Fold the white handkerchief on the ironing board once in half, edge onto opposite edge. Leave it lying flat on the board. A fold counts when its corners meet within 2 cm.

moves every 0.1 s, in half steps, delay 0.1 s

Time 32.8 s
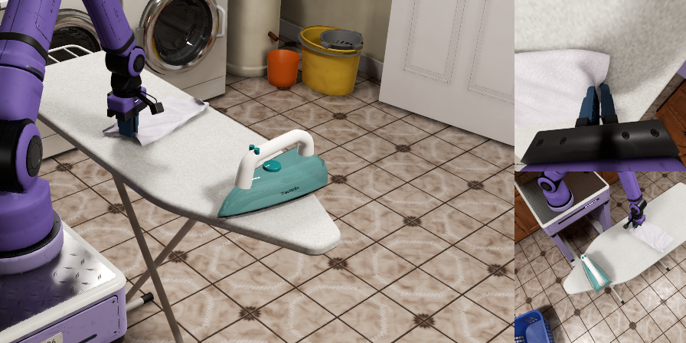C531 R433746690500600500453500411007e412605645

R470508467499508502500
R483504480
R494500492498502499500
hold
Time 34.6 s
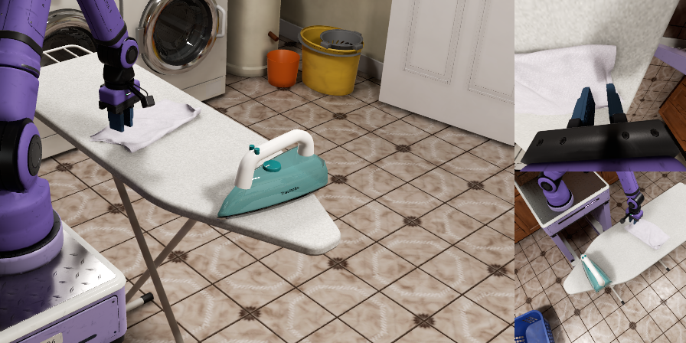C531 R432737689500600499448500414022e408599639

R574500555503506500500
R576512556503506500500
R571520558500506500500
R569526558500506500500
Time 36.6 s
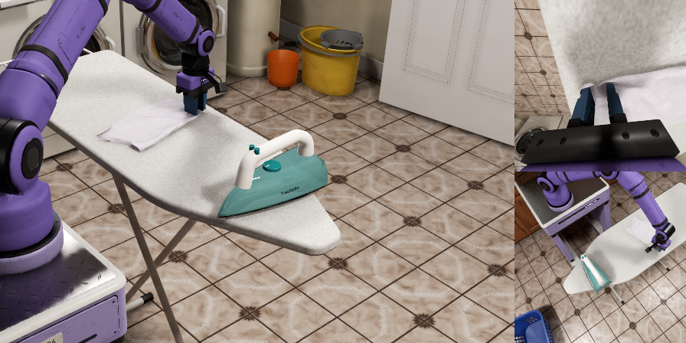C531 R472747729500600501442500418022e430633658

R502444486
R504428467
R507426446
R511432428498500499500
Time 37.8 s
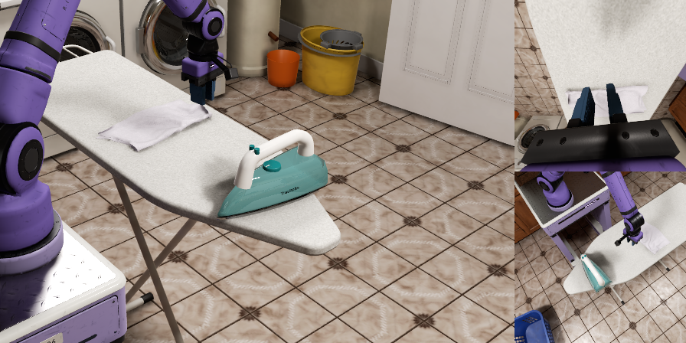C531 R480718685500600500442500418022e430596631

R509486431e505474463
R504492459e504486480
Re501496496
hold
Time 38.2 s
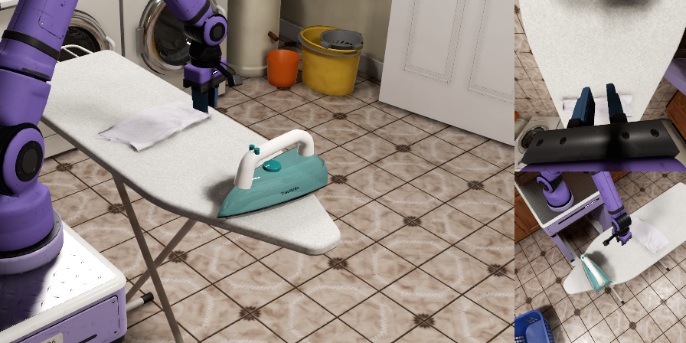C531 R482716673500600500442500419022e431590623

hold
R488502527498502499500
R479508556
R471514575500502500500
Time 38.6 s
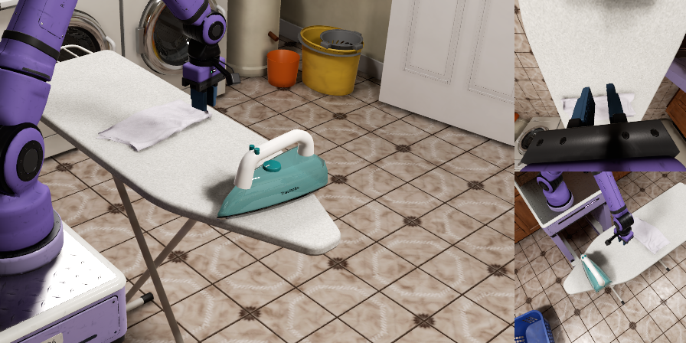C531 R480717678500600500441500419022e431591625

R469516583
R466520587
R465522588500502500500
R464524585
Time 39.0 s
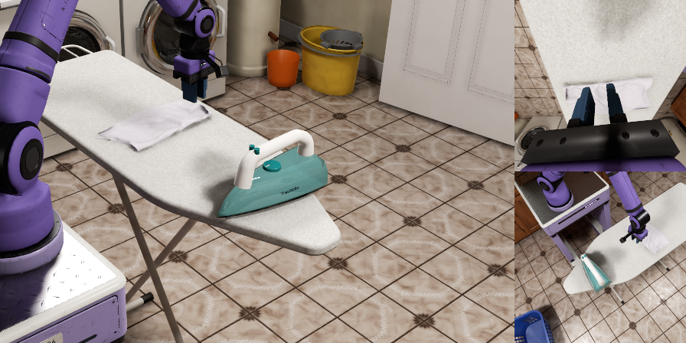C531 R474721696500600499441499420022e427599635

R466526587
R467530585
R467534582503502500500
R468540578
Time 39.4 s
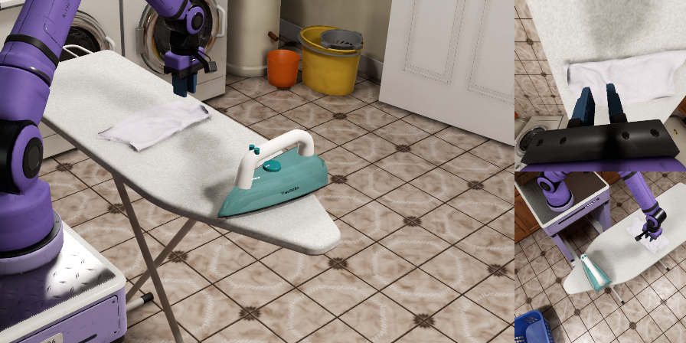C531 R466728715500600499440499420022e423610646

R470544572500502500500
R476544559
R484538544
R490520521
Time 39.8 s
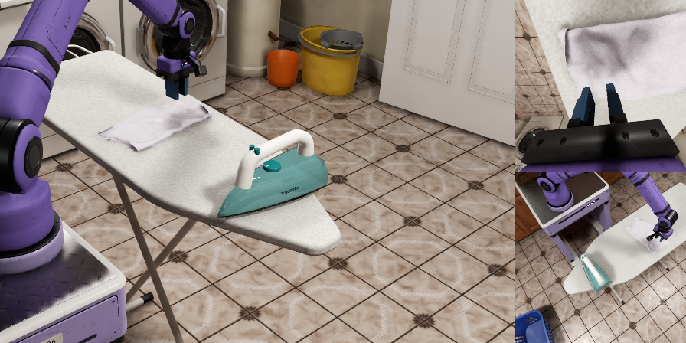C531 R460738730500600499439499421022e421624656

R496504505
hold
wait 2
R498498499
R495508496
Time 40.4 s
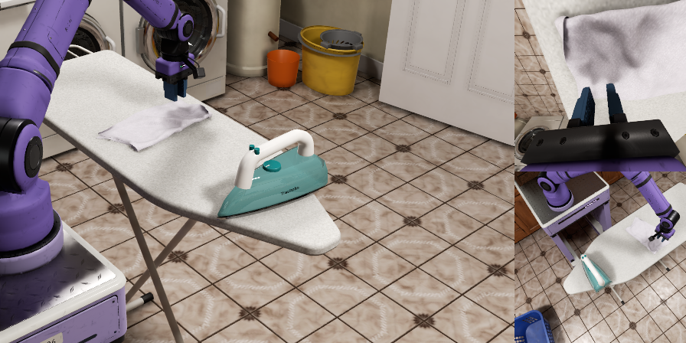C531 R459740732500600499439499421022e421627658

R492526491
R491536489503500500500
R494532495
R498522496
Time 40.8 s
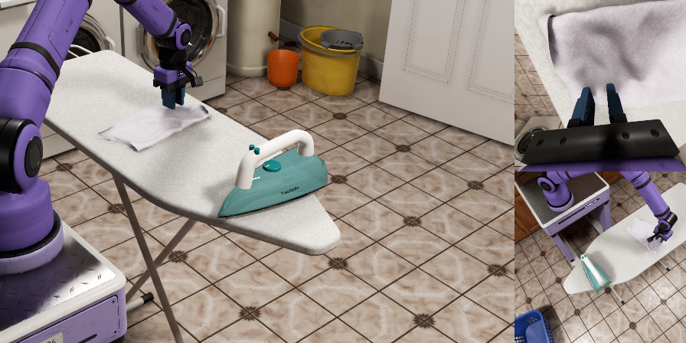C531 R458746731500600500439500421022e420629659

hold
hold
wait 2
R498498499
R498500499
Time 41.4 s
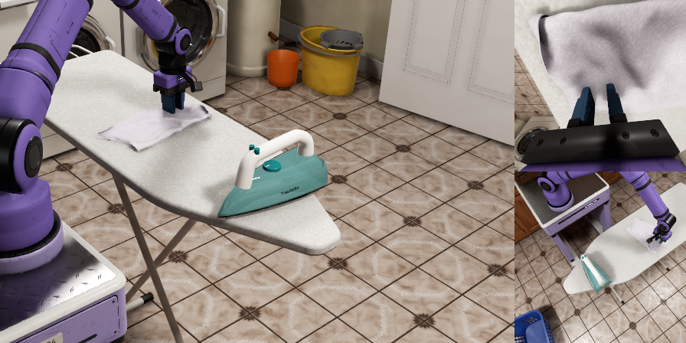C531 R458748731500600500439500421022e421630660

hold
R500500497
hold
R498500499
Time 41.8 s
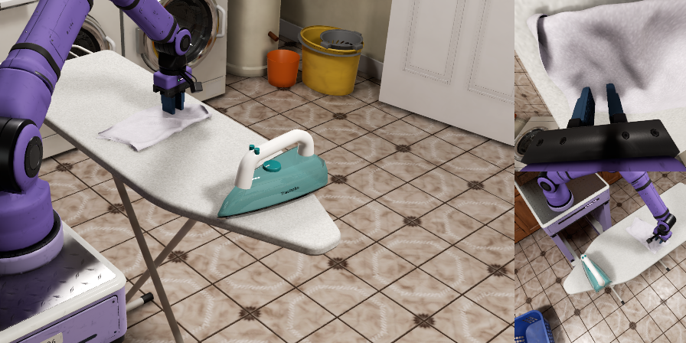C531 R458748731500600500439500421022e421631660

R497500495
R493500489
R490502487
R489500485
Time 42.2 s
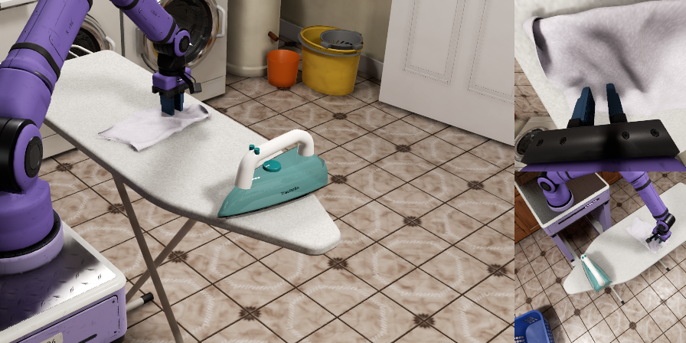C531 R457749729500600501439501421022e421630660

R490500487
hold
R498500496
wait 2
R501500498
